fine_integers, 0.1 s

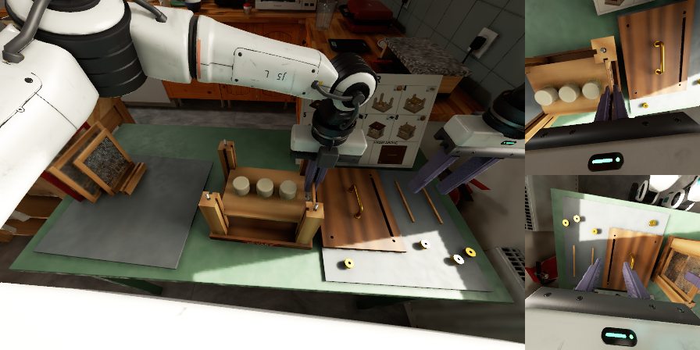R 412 -329 200, 1 0 -100, -4 100 0, 50. L 421 -83 152, 0 0 -100, -1 -100 0, 5. Base. Head 6 53. Camera 139 9 548, 61 6 -79, 10 -99 0
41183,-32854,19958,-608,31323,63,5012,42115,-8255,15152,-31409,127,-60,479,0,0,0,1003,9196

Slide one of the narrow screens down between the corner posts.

41501,-32933,19782,-613,31389,79,5012,42434,-8324,14952,-31418,127,77,0,4,-7,-2,992,9192
